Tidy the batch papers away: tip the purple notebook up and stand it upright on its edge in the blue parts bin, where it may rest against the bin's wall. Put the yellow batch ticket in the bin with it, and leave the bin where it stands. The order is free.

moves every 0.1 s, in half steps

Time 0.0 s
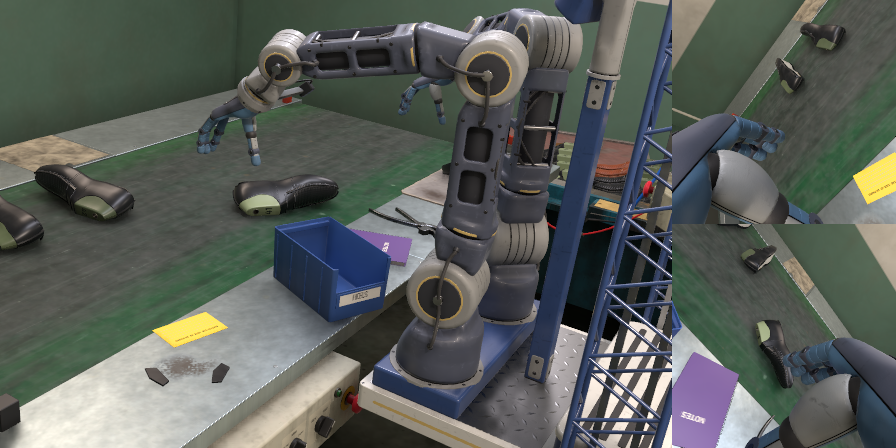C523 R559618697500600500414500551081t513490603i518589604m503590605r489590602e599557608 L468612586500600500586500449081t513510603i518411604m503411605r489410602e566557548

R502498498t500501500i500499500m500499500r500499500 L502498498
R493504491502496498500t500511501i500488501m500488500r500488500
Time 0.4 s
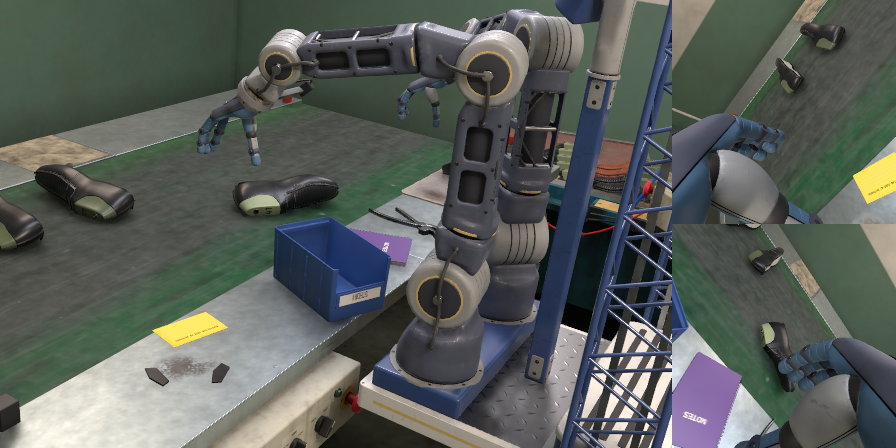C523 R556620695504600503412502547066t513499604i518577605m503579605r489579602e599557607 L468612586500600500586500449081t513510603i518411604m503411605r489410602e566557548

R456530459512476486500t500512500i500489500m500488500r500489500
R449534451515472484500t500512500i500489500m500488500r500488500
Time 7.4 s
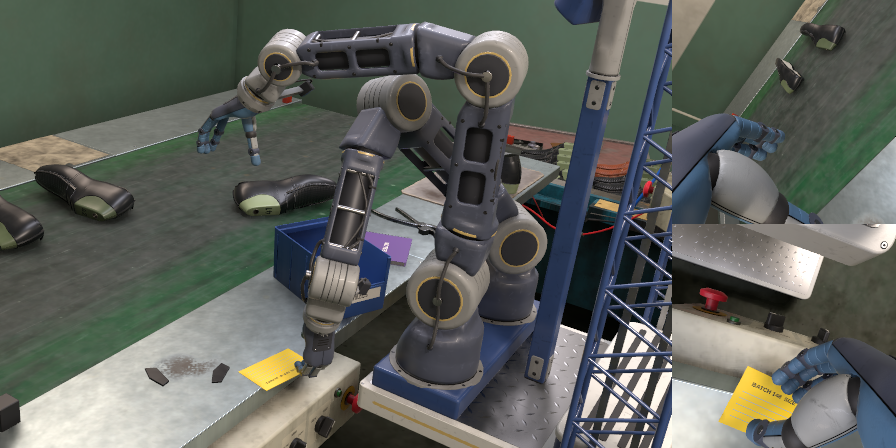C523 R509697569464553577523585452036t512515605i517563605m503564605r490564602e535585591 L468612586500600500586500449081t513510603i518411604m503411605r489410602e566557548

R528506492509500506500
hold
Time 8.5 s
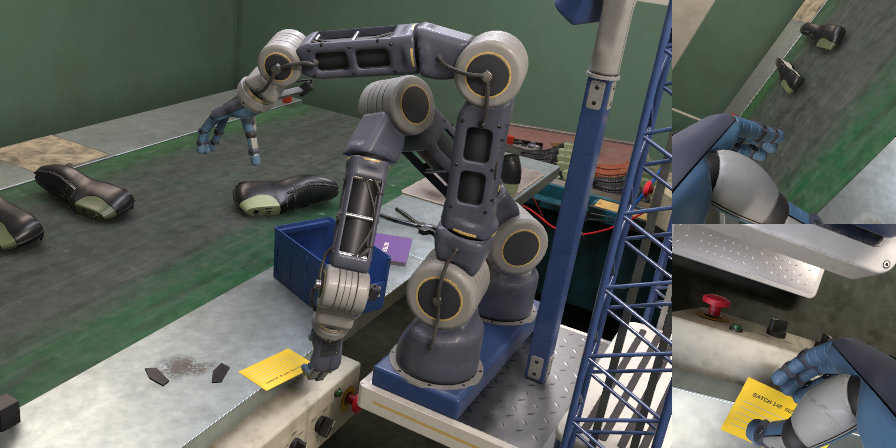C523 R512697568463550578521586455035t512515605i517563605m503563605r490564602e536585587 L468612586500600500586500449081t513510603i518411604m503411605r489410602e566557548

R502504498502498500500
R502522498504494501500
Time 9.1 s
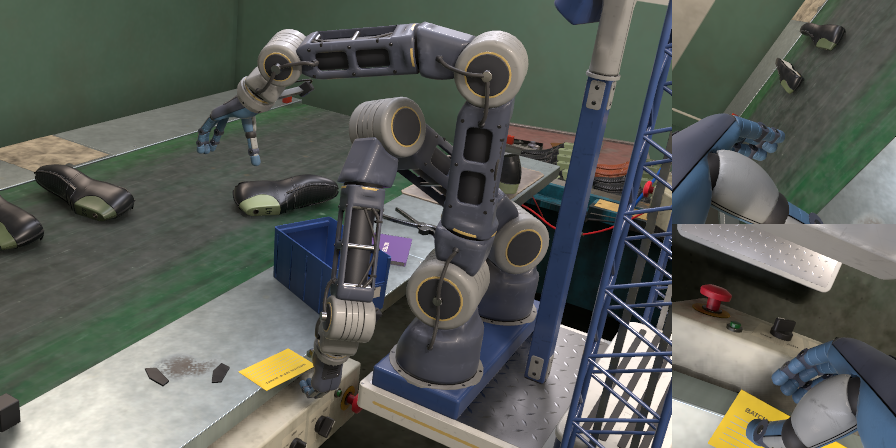C523 R511707568456540581519592465035t512515605i517563605m503563605r490564602e532594577 L468612586500600500586500449081t513510603i518411604m503411605r489410602e566557548

R488522524511500508500
R485508530
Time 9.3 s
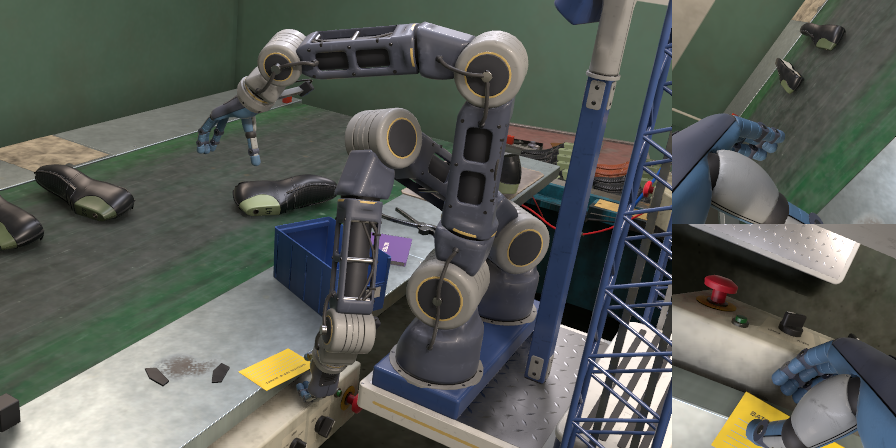C523 R510709571455535582517594469035t512515605i517563605m503563605r490564602e531597575 L468612586500600500586500449081t513510603i518411604m503411605r489410602e566557548

R487502528502500500500
R494498515
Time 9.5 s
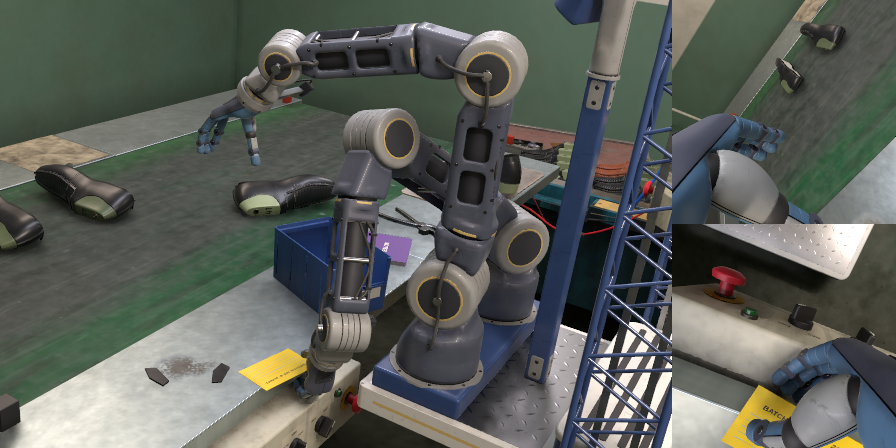C523 R508710574455534582517594470035t512515605i517563605m503563605r490564602e531597576 L468612586500600500586500449081t513510603i518411604m503411605r489410602e566557548

hold
R502498500
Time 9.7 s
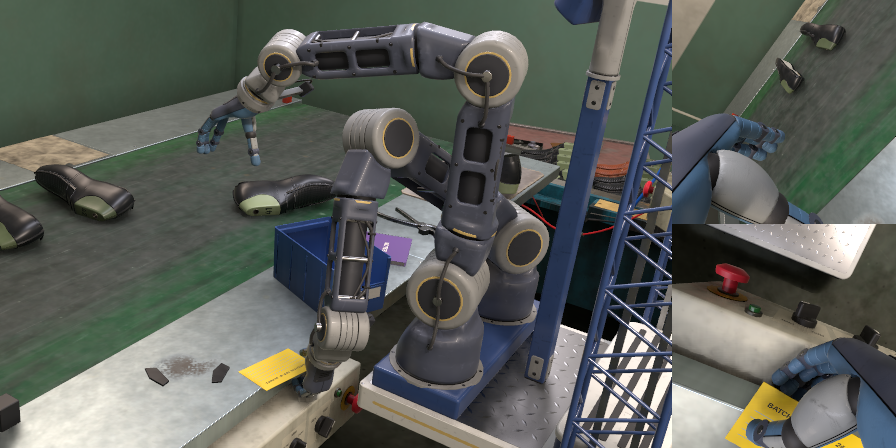C523 R508710574455534582517594470035t512515605i517563605m503563605r490564602e530597577 L468612586500600500586500449081t513510603i518411604m503411605r489410602e566557548

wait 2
Rt500502500i500498500m500499500r500498500
Rt500505500i500495500m500495500r500495500
Rt500505500i500495500r500495500
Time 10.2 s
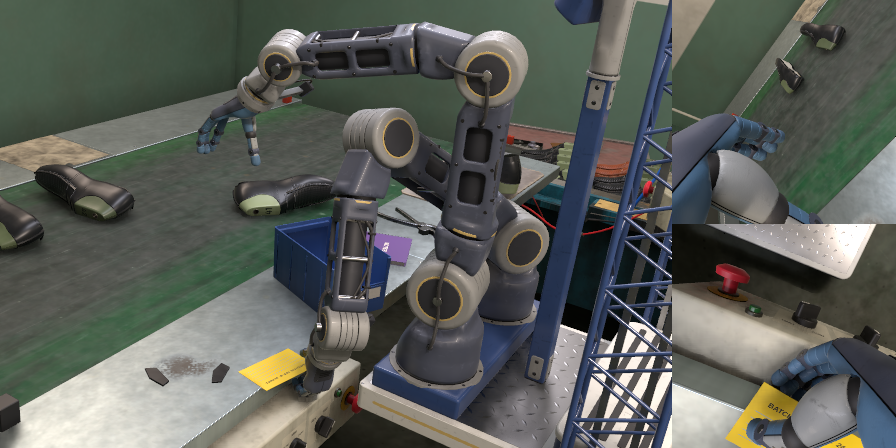C523 R508710574455534582517594470032t512517605i517561605m503562605r490562602e530597577 L468612586500600500586500449081t513510603i518411604m503411605r489410602e566557548

Rt500506500i500495500m500495500r500495500
Rt500506500i500494500m500495500r500495500
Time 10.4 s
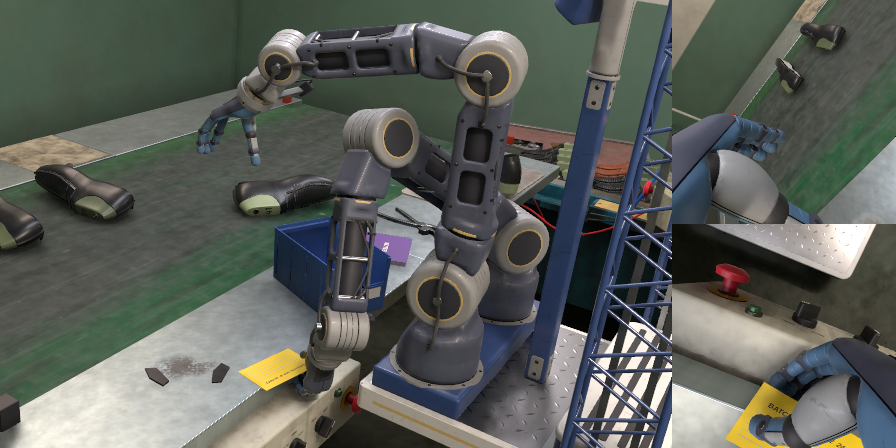C523 R508710574455534582517594470026t512520605i517558605m503559605r490559602e530597577 L468612586500600500586500449081t513510603i518411604m503411605r489410602e566557548

Rt500505500i500494500m500495500r500495500
Rt500505500i500494500m500495500r500494500
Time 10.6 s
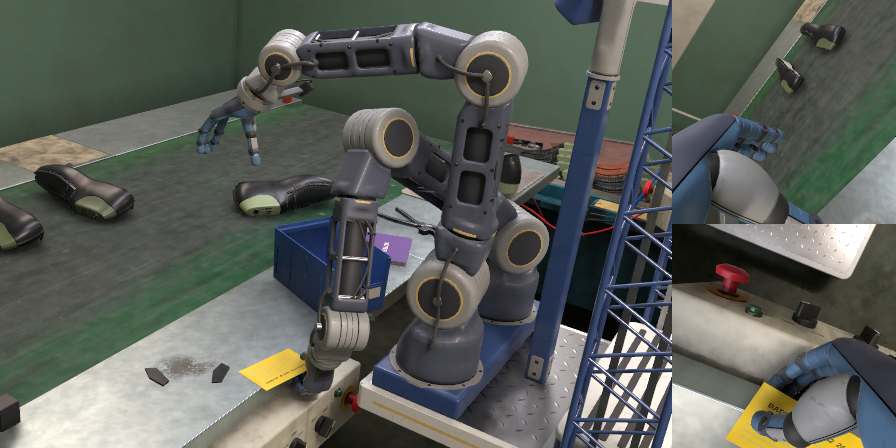C523 R508710574455534582517594470019t513523605i517554606m503556605r490556602e530597577 L468612586500600500586500449081t513510603i518411604m503411605r489410602e566557548

Rt500505500i500494500m500495500r500494500
Rt500506500i500494500m500495500r500494500
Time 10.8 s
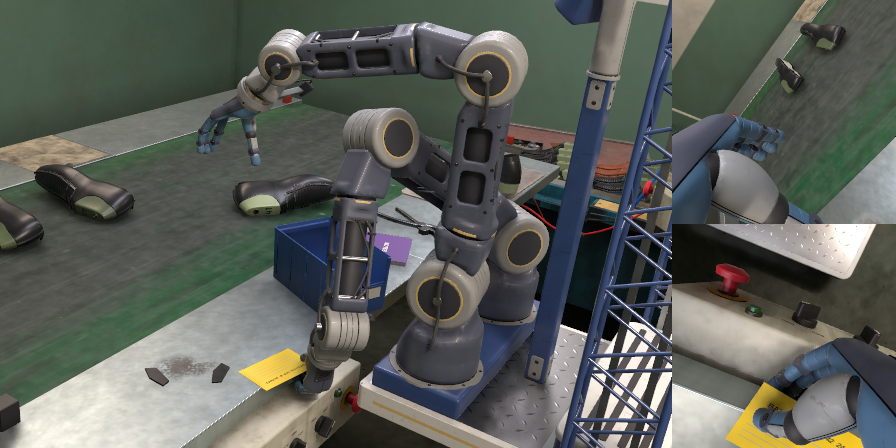C523 R508710574455534582517594470013t513526605i517551606m503553605r490552602e530597577 L468612586500600500586500449081t513510603i518411604m503411605r489410602e566557548

Rt500506500i500494500m500495500r500494500
Rt500506500i500494500m500495500r500494500
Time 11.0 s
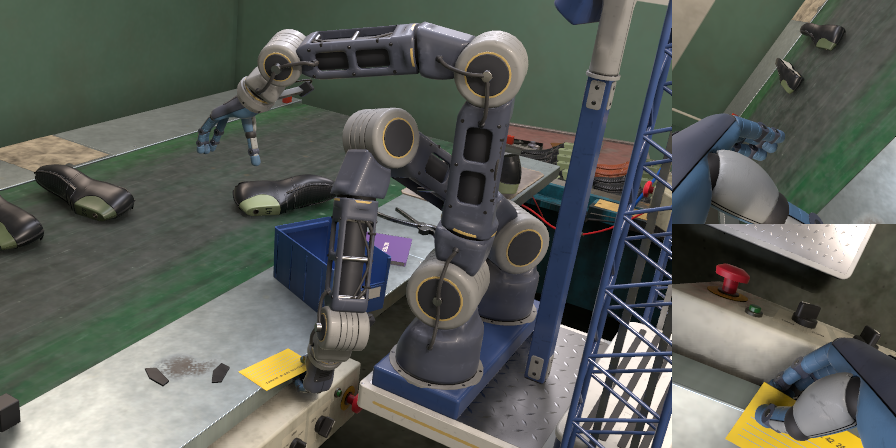C523 R508710574455534582517594470006t513530605i517548606m503550605r490549602e530597577 L468612586500600500586500449081t513510603i518411604m503411605r489410602e566557548

Rt500506500i500494500m500495500r500494500
Rt500506500m500495500r500495500
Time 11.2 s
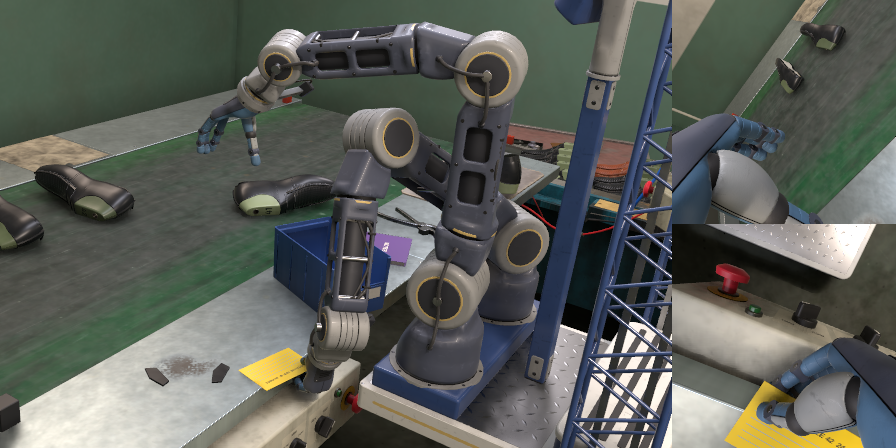C523 R508710574455534582517594470002t513531605i517545606m503547605r489545603e530597577 L468612586500600500586500449081t513510603i518411604m503411605r489410602e566557548

R495482503496500499500t500503499r500495499
R489460506490500496500t502517493i499491496m500497498r500495499
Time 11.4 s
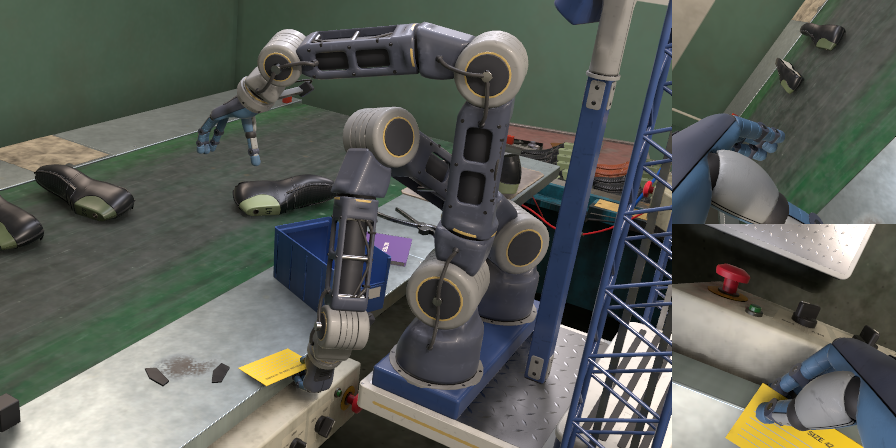C523 R507708575455535582517594469000t512531606i517543606m503544605r489543603e531595578 L468612586500600500586500449081t513510603i518411604m503411605r489410602e566557548

R488434514483502493500t503529485i499485493m500495496r501495498
R493414521477508492500t505536479i498481490m500493495
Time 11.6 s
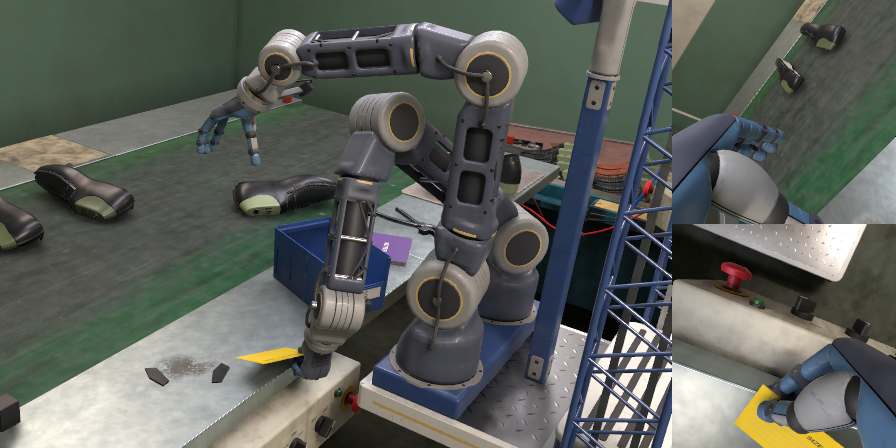C523 R506702576457541580519591463000t513533605i517543606m503543604r489541602e534589584 L468613586500600500586500449081t513510603i518411604m503411605r489410602e566557548

R506412527474516496500t505534480i499481490r501496498
R526422530475522502500t504532482i499478489
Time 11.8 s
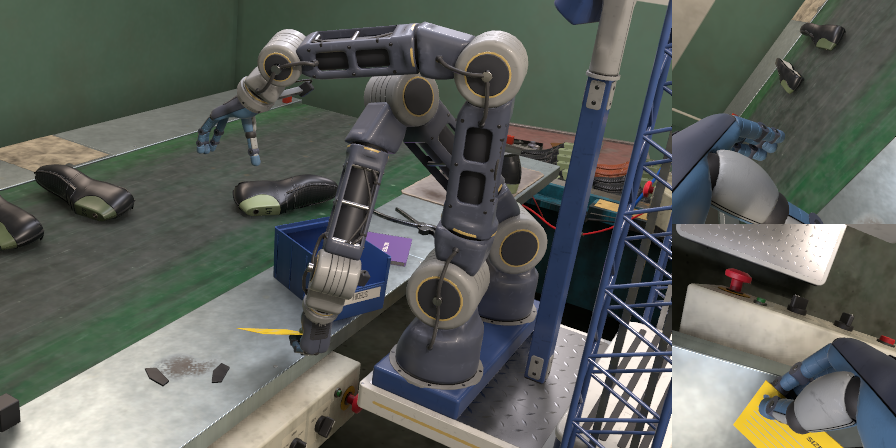C523 R506693579462550578518587454000t513535604i518544606m502543604r490541602e540580593 L468612586500600500586500449081t513510603i518411604m503411605r489410602e566557548

R537430534477528506500
R539436537477530504500
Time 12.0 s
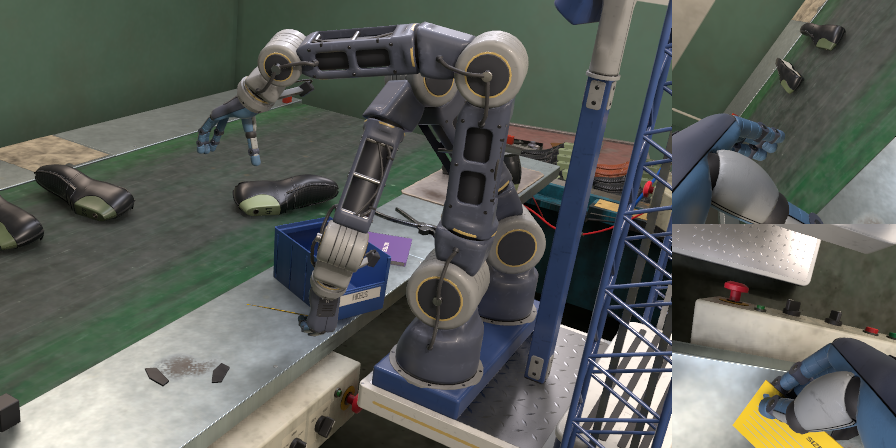C523 R510685582468556577511582444000t513535604i518544606m502543604r490540602e549573599 L468612586500600500586500449081t513510603i518411604m503411605r489410602e566557548

R536442538477530502500
R534444538477530502500
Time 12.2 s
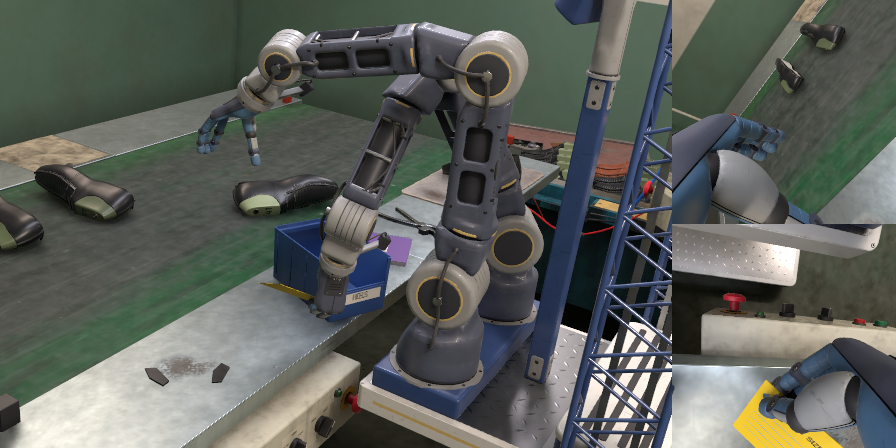C523 R514679586476562574503577437000t513535604i518544606m502543604r490540602e558567604 L468612586500600500586500449081t513510603i518411604m503411605r489410602e566557548

R530448539477530502500
R528452541478532500500
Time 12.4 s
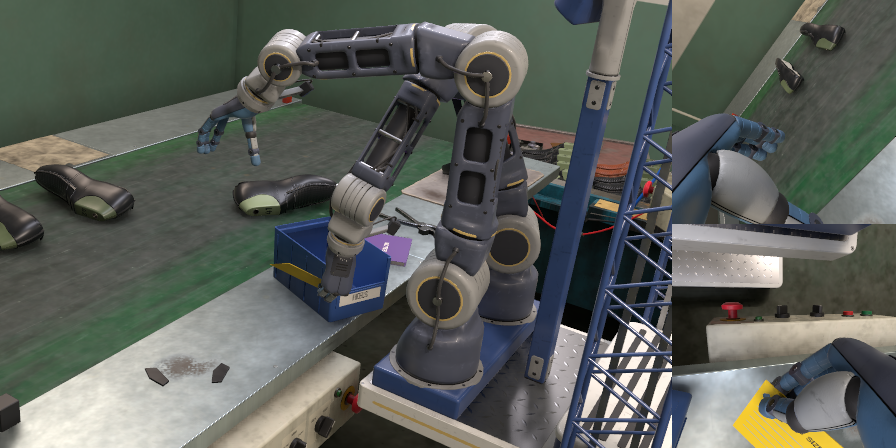C523 R518674591483568571495571430000t513535604i518544606m502543604r490540602e568563608 L468612586500600500586500449081t513510603i518411604m503411605r489410602e566557548

R525456545478532499500
R523458546480530499500
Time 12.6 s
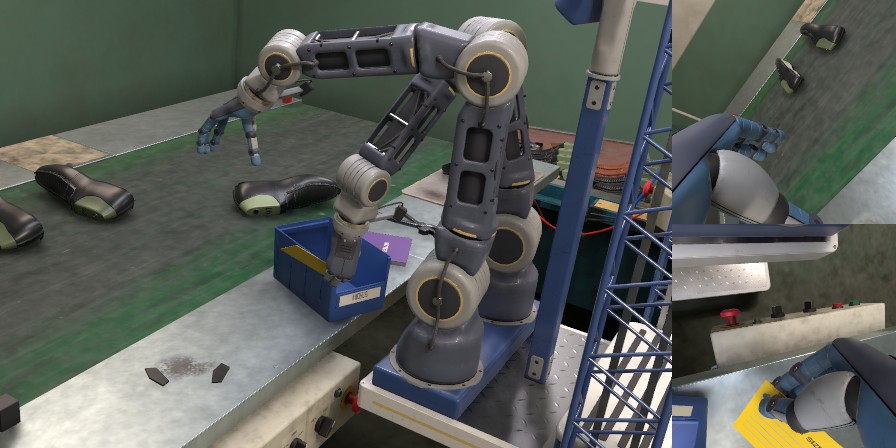C523 R521669595492574567486565425000t513535604i518544606m502543604r490540602e577560609 L468612586500600500586500449081t513510603i518411604m503411605r489410602e566557548

R523462548480532497500t503532482i498477488
R521466548478532497500
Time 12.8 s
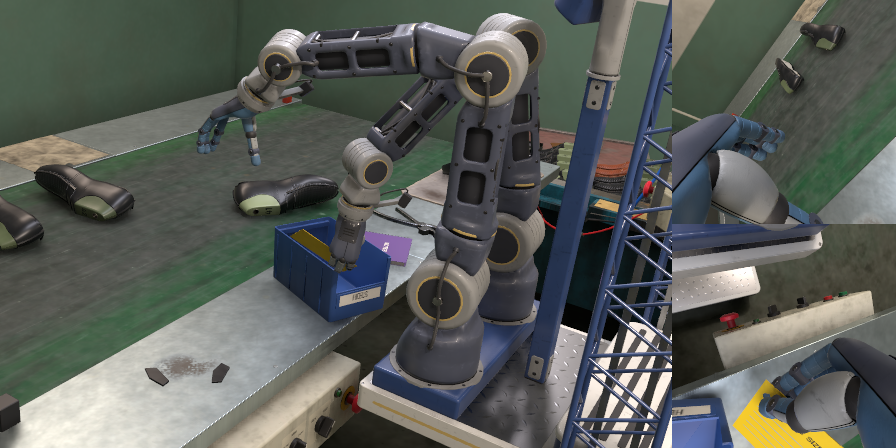C523 R524665600500579561478560423000t513535604i518544606m502543604r490540602e585558608 L468612586500600500586500449081t513510603i518411604m503411605r489410602e566557548

R515468549478530497500
R512472551479530495500
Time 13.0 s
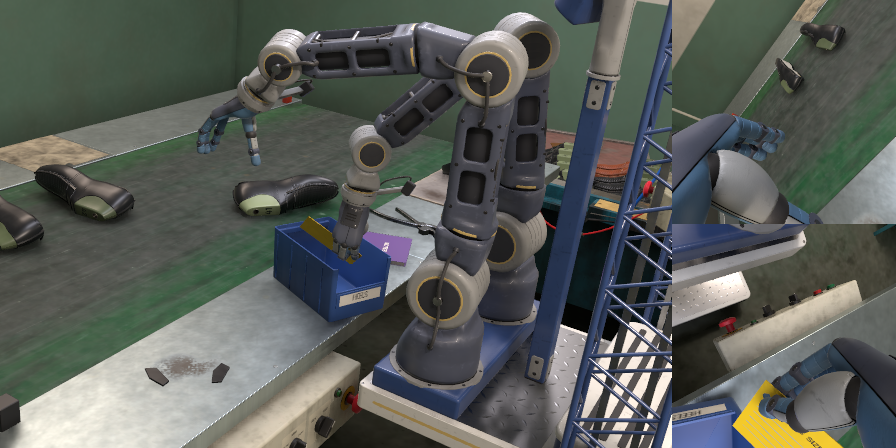C523 R525662606507584554470553421000t513535604i518544606m502543604r490540602e590558606 L468612586500600500586500449081t513510603i518411604m503411605r489410602e566557548

R512476553479532493500
R510480554479532491500
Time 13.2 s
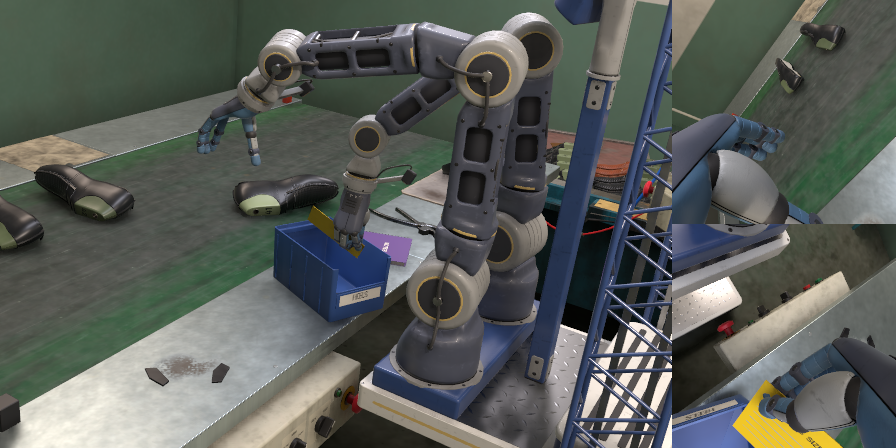C523 R527659611515588545461548421000t513535604i518544606m502543604r490540602e592558606 L468612586500600500586500449081t513510603i518411604m503411605r489410602e566557548

R507484556481530491500
R503488559481530491500
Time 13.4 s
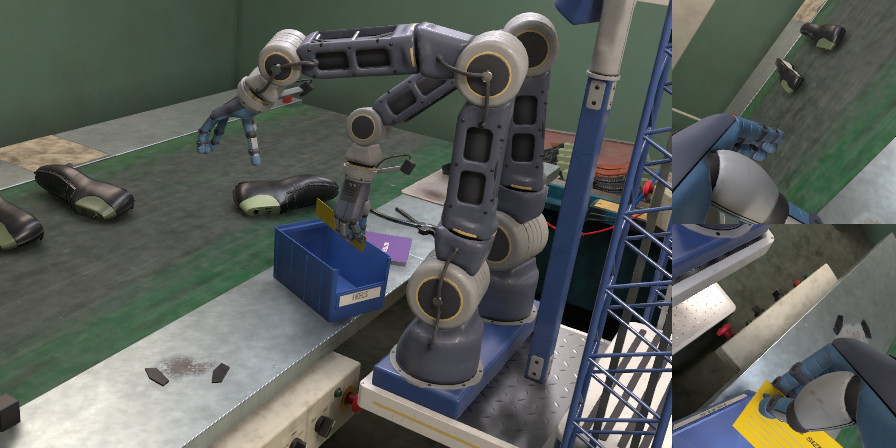C523 R528658617523590536454543422000t513535604i518544606m502543604r490540602e591558608 L468612586500600500586500449081t513510603i518411604m503411605r489410602e566557548

R500492561482530489500
R498496561482530487500t502532482
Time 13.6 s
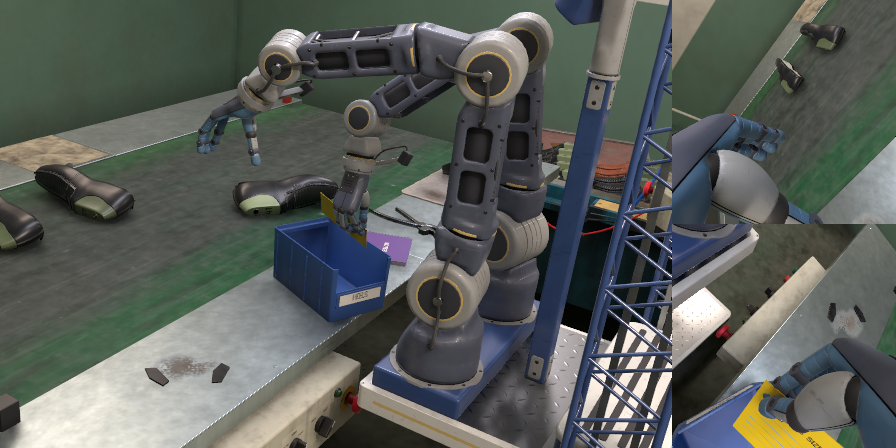C523 R528657623530592527447539425000t513535604i518544606m502543604r490540602e588558612 L468612586500600500586500449081t513510603i518411604m503411605r489410602e566557548

R498498562482530487500
R496502564482530487500
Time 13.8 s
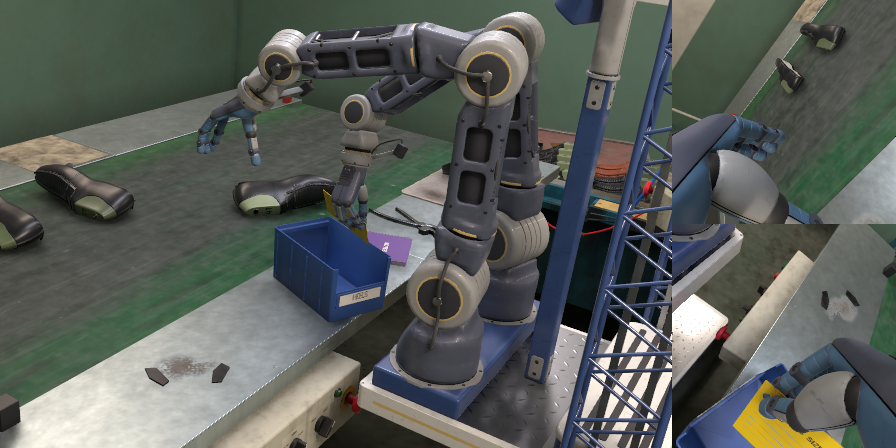C523 R528657630537591516440537429000t513535604i518544606m502543604r490540602e585559617 L468612586500600500586500449081t513510603i518411604m503411605r489410602e566557548

R492506562482528485500
R491508557484524485500
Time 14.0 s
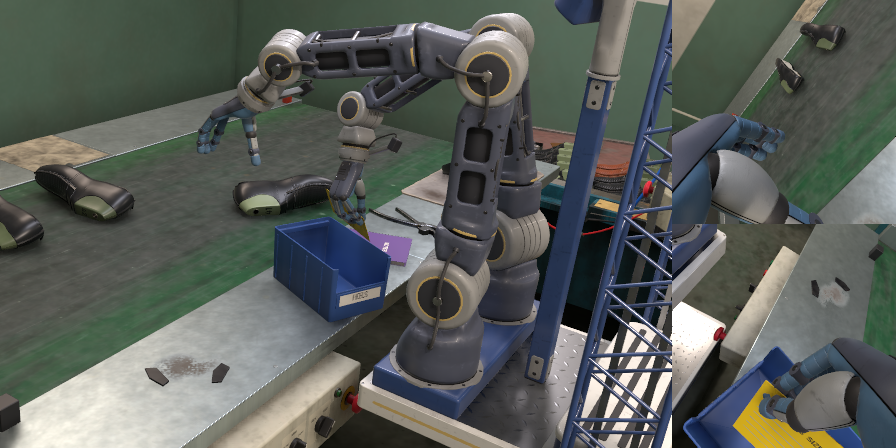C523 R527658636543590505435535433000t513535604i518544606m502543604r490540602e581560624 L468612586500600500586500449081t513510603i518411604m503411605r489410602e566557548

R492508547488520488500
R496506536491516493500
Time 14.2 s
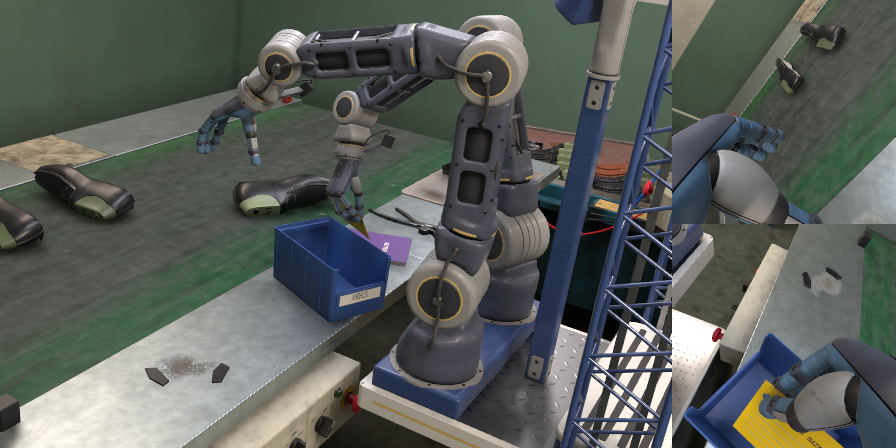C523 R526659642548588497431535436000t513535605i518544606m502543604r490540602e577562629 L468612586500600500586500449081t513510603i518411604m503411605r489410602e566557548

R499502520495508495500
hold
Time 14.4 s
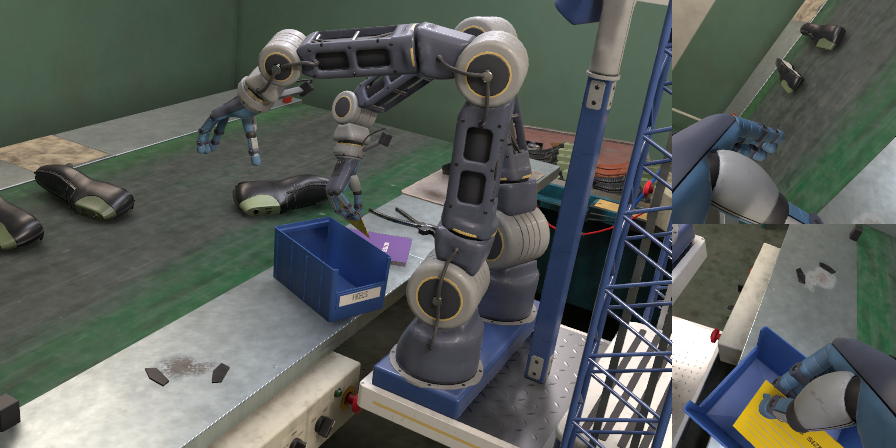C523 R526659644549587493430535438000t513535605i518544606m502543604r490540602e576563632 L468612586500600500586500449081t513510603i518411604m503411605r489410602e566557548

hold
hold
hold
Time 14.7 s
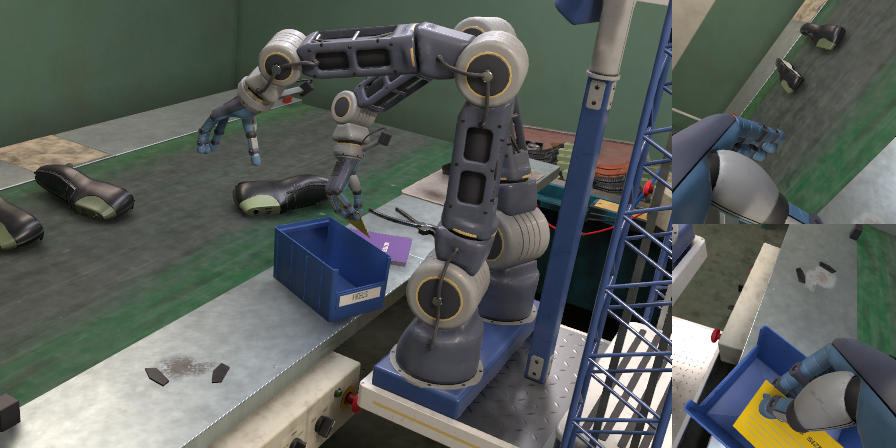C523 R526659644550587493430535438000t513535605i518544606m502543604r490540602e576563632 L468612586500600500586500449081t513510603i518411604m503411605r489410602e566557548

R498506498503498492500
R495516495506496485500t501532481i498476487m502494497
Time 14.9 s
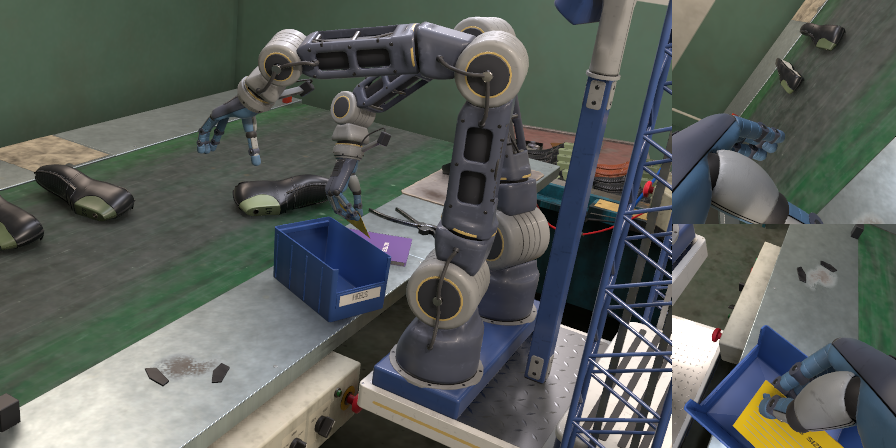C523 R526660644552586494431537438000t513535605i518544606m502543604r490540602e575564632 L468612586500600500586500449081t513510603i518411604m503411605r489410602e566557548

R493532491510494477500
R493548491512494476500
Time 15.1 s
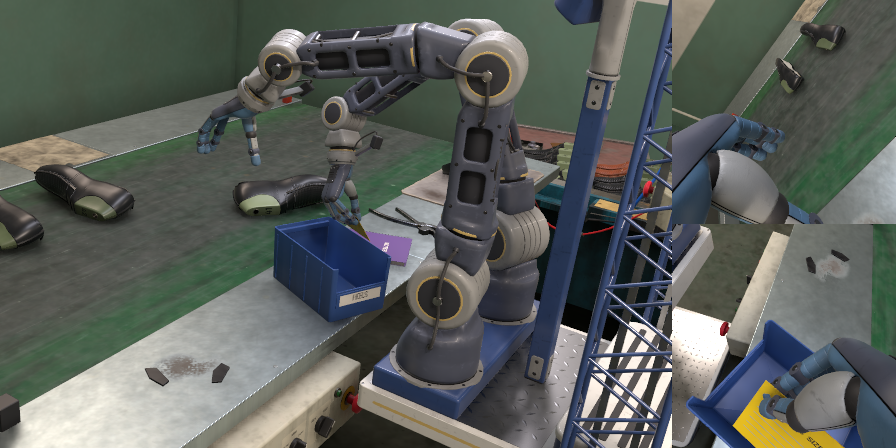C523 R525663644559581498436545438000t513535604i517544606m503543604r489540602e571566634 L468612586500600500586500449081t513510603i518411604m503411605r489410602e566557548

R495574493508496485500
R498594498503498494500m500495498
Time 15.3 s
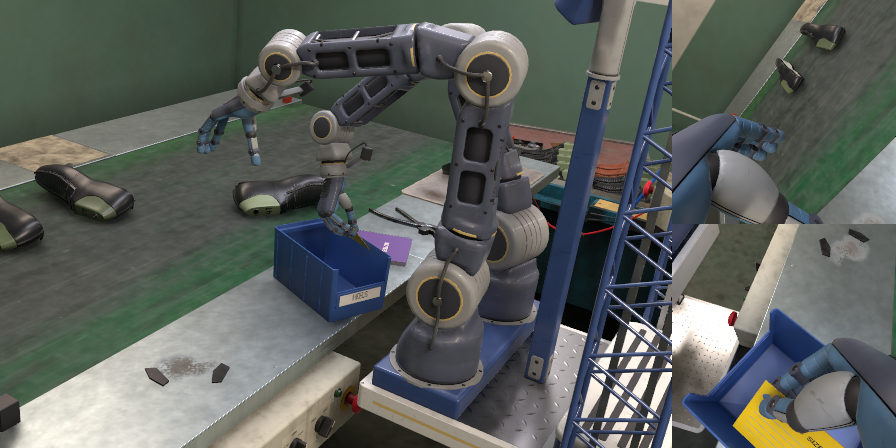C523 R525671643564577502440551439000t513535604i517544606m504543604r489540602e565569637 L468612586500600500586500449081t513510603i518411604m503411605r489410602e566557548

R502596498
R502588498
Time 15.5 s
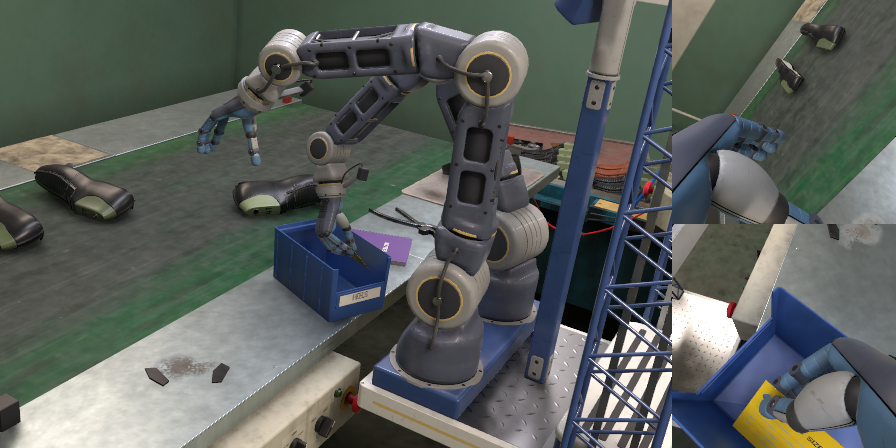C523 R525681643565576502441552438000t513535604i517544606m503543604r489541602e559573641 L468612586500600500586500449081t513510603i518411604m503411605r489410602e566557548

R502570498
R502552498
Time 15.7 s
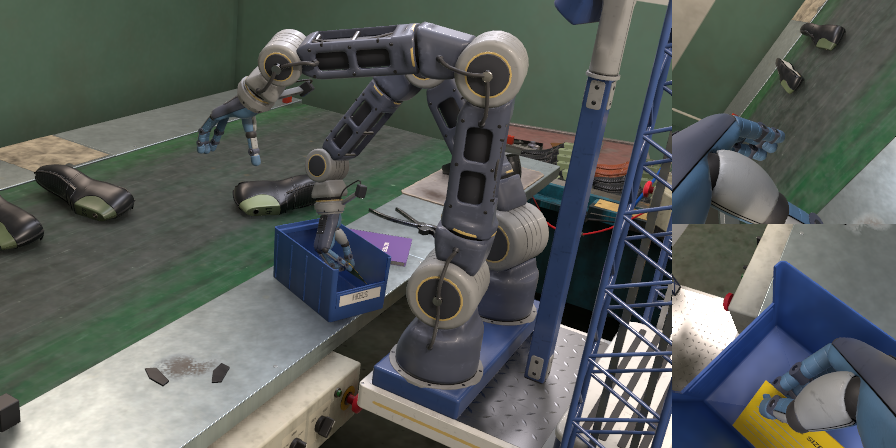C523 R525690643565576502441552438000t513535604i517544606m503543604r489541602e555577645 L468612586500600500586500449081t513510603i518411604m503411605r489410602e566557548

R500538500
R500528500
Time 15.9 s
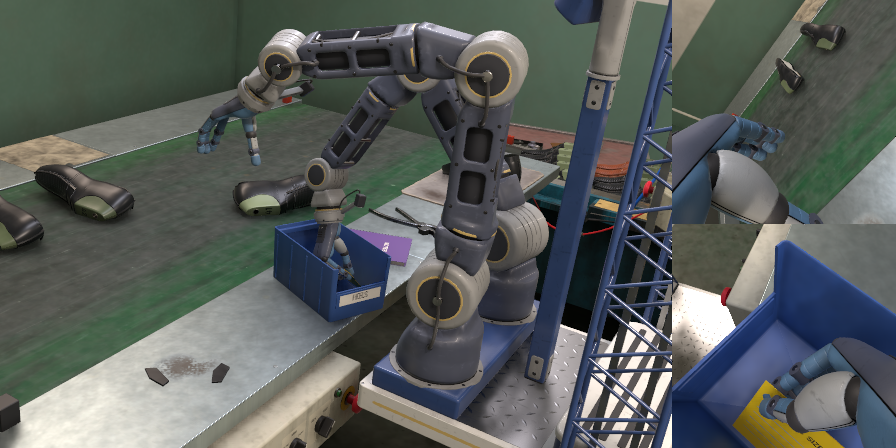C523 R525694643565576502441552438000t513535604i517544606m503543604r489541602e553580647 L468612586500600500586500449081t513510603i518411604m503411605r489410602e566557548

R502516500
hold
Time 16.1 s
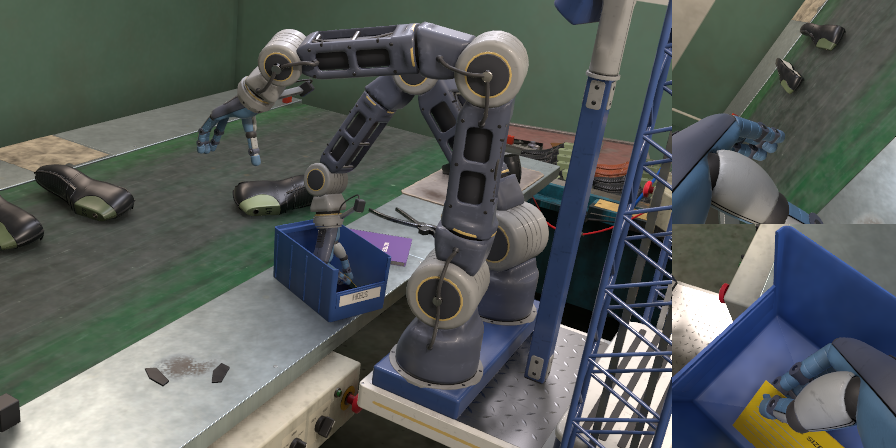C523 R525696643564576502441552438000t513535604i517544606m503543604r489541602e552581647 L468612586500600500586500449081t513510603i518411604m503411605r489410602e566557548

hold
hold
Rt500517493i499487495m500497499r500498499
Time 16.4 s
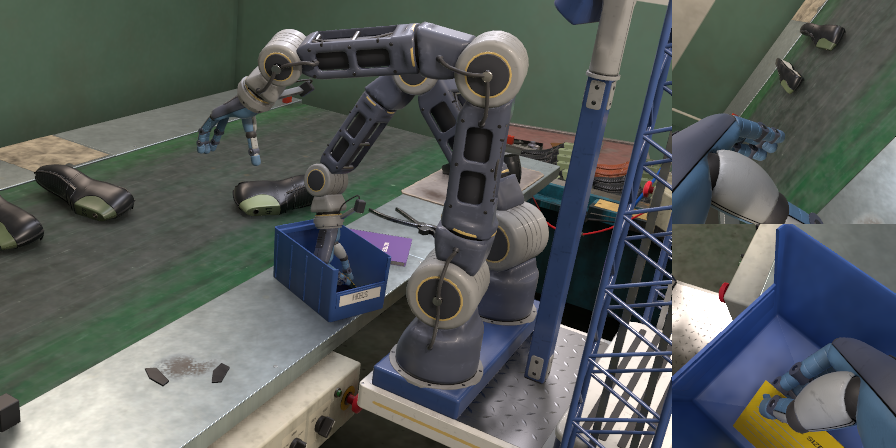C523 R525697643564577502440552438000t513535604i517544606m503543604r489541602e552581647 L468612586500600500586500449081t513510603i518411604m503411605r489410602e566557548

Rt501500500i500499500m500499500r500499500
Rt500498500i500502500m500502500r500502500
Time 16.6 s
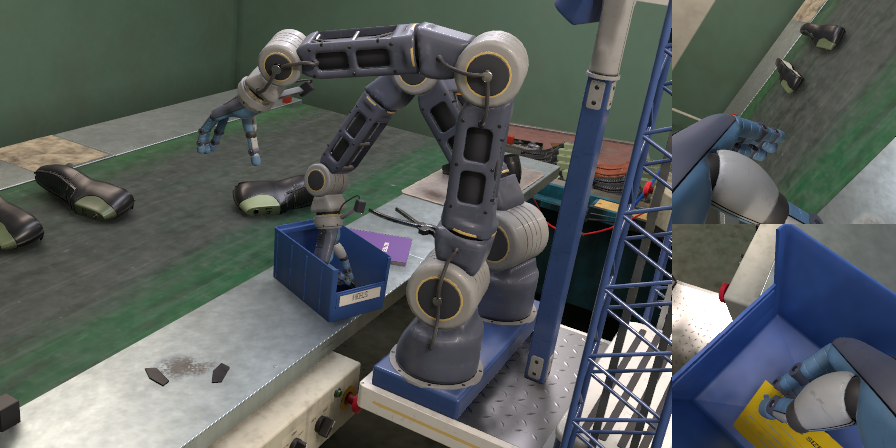C523 R525696643564577502440552438000t513534605i518544606m503543605r489541602e552581648 L468612586500600500586500449081t513510603i518411604m503411605r489410602e566557548

Rt500496500i500504500m500505500r500504500
Rt499491499i500512499m500509500r499516501
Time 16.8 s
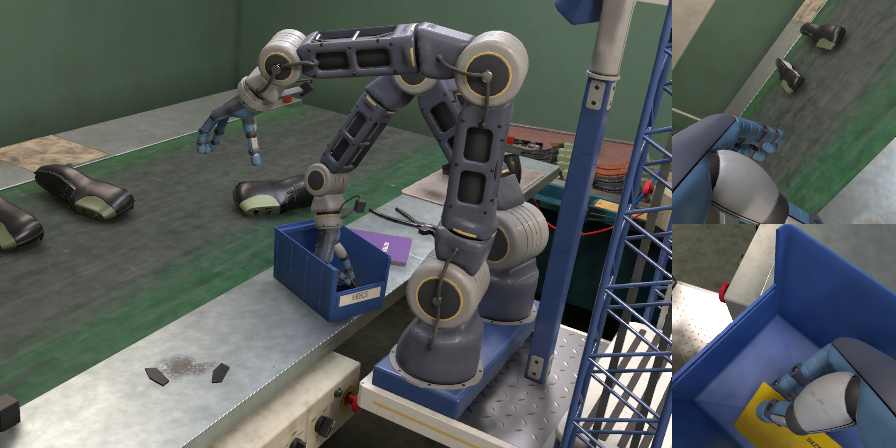C523 R525696643564577502440552438001t513531605i517545606m503545604r489542602e552581647 L468612586500600500586500449081t513510603i518411604m503411605r489410602e566557548

Rt499488499i500516498m500512501r500513501
Rt500491499i500513499r501509500
